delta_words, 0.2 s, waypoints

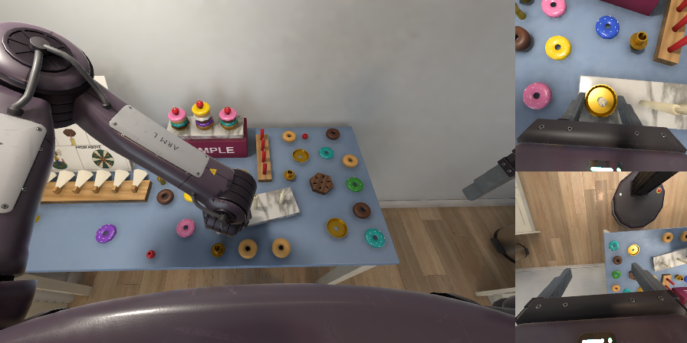R 400 308 170, 0 100 0, -100 0 -4, 110. L -84 597 255, -10 90 42, 97 0 25, 58. Base. Head -2 56. Camera 633, 0 83 56, 100 0 0

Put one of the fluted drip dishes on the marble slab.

R right 1 tipaway 0 L right 0 tipaway 0 open 10 B500500500
